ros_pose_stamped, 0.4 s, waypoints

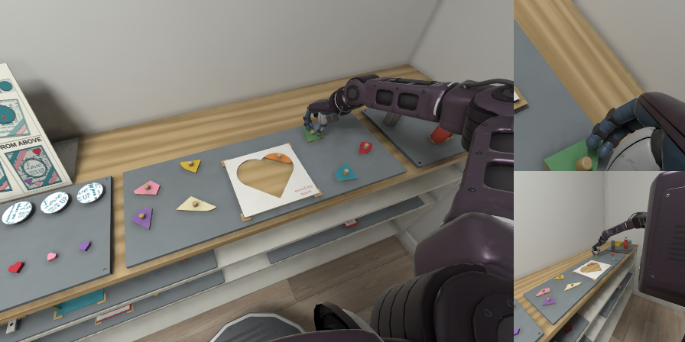R 556 -390 43, 0 0 -100, 97 25 0, 22, tips 13 22 105, 20 56 105, 5 56 105, -9 33 56, -18 33 50. Base. Head -22 52. Camera 121 -31 526, 57 -23 -79, -37 -93 0
pose: {position: {x: 0.5562, y: -0.3903, z: 0.0431}, orientation: {x: -0.613, y: -0.790, z: -0.001, w: 0.001}}
gripper: {position: 0.0217}
thumb: {thumb_x: 0.0131, thumb_y: 0.0219, thumb_z: 0.1048}
index: {index_x: 0.0201, index_y: 0.0562, index_z: 0.1054}
middle: {middle_x: 0.0048, middle_y: 0.0561, middle_z: 0.1052}
ring: {ring_x: -0.0087, ring_y: 0.0334, ring_z: 0.0557}
little: {little_x: -0.0184, little_y: 0.0333, little_z: 0.0496}
base: {forward: 0.0000, left: 0.0000, turn_left: 0.000}
head: {pan: -0.383, tilt: 0.908}

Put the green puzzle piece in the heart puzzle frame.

pose: {position: {x: 0.5563, y: -0.3907, z: 0.0365}, orientation: {x: -0.613, y: -0.790, z: -0.001, w: 0.000}}
gripper: {position: 0.0216}
thumb: {thumb_x: 0.0131, thumb_y: 0.0218, thumb_z: 0.1048}
index: {index_x: 0.0200, index_y: 0.0560, index_z: 0.1054}
middle: {middle_x: 0.0048, middle_y: 0.0560, middle_z: 0.1052}
ring: {ring_x: -0.0087, ring_y: 0.0338, ring_z: 0.0553}
little: {little_x: -0.0183, little_y: 0.0333, little_z: 0.0496}
base: {forward: 0.0000, left: -0.0001, turn_left: 0.000}
